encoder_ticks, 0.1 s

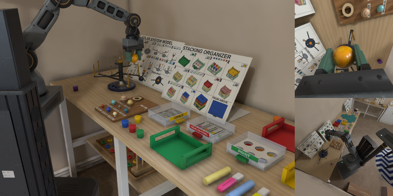R joints 64 31 86 0 63 79, 282 -459 977, 0 0 -100, -60 80 0, 45. Torso joints 469. Base. Camera -1048 -607 1285, 93 6 -37, 5 -100 -2
2777,2400,3022,2046,2768,2948,45,469,0,0,2048

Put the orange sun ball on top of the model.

2738,2392,3018,2049,2784,2883,39,469,0,0,2048
